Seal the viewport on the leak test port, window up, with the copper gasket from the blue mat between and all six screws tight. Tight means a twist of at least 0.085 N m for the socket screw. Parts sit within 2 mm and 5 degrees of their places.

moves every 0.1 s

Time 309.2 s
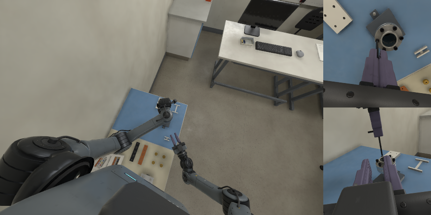C571 R519707270459500591591500541024e576641191 L503708310501600500548500412004e445648254

L500501500500470501500e505498502
L500503500500490501500
L499505500
L500505499
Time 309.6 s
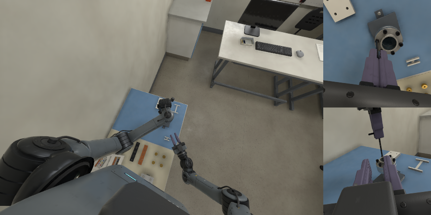C571 R519708270459500591591500541024e576641191 L503709310500600500562500422004e447648253

hold
hold
hold
L500500501500523500500
L500500500500545500500
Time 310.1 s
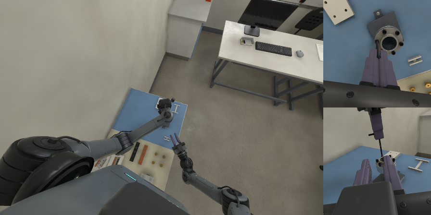C571 R519708270459500591591500541024e576641191 L504710310500600500551500414004e446648252

L500500500500553500500
L500500500500554500500
L500500500500554500500
L499500500500554500500
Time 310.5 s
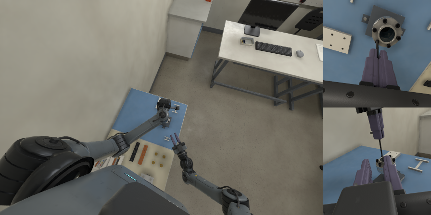C571 R519708270459500591591500541024e576641191 L504710310500600500482500402004e442649250

L499500500500554501500
L499500500501553501500
L499500500501553500500
L499500501500553500500
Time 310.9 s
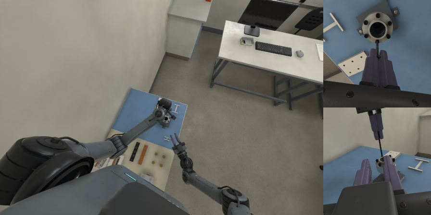C571 R519708270459500591591500541024e576641191 L504710309500600500411500455004e438650248

L499500501500553500500
L499500501501553500500
L499500501501554500500
L499500501500554500500
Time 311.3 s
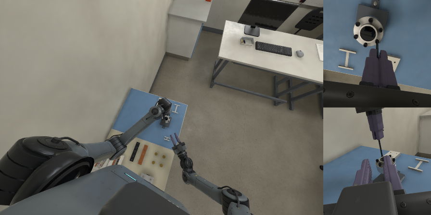C571 R519708270459500591591500541024e576641191 L503710309500600500403500525004e438650247

L499500501500553500500
L500500501501553500500
L500500501501553500500
L500500501500553500500
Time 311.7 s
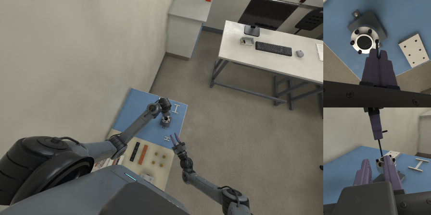C571 R519708270459500591591500541024e576641191 L503710310500600500462500592004e438650248

L500500501500553500500
L500500501501553500500
L500500501501553500500
L500500501500553501500
